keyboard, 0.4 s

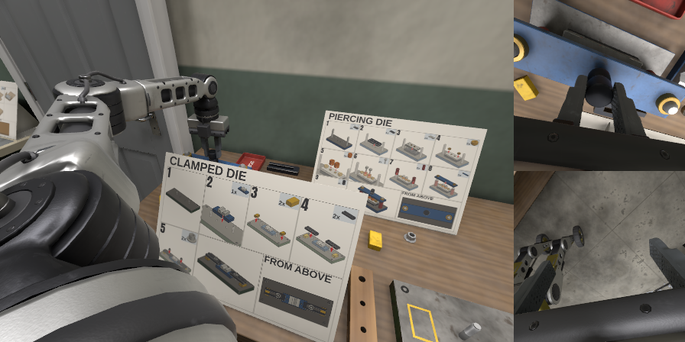R 493 151 -287, 0 100 0, 62 0 -79, 110. L -141 370 616, 1 100 1, 97 0 -23, 29. Base. Head 52 36. Camera 521, 0 58 81, 100 0 0

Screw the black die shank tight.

L> a1 e46 x29
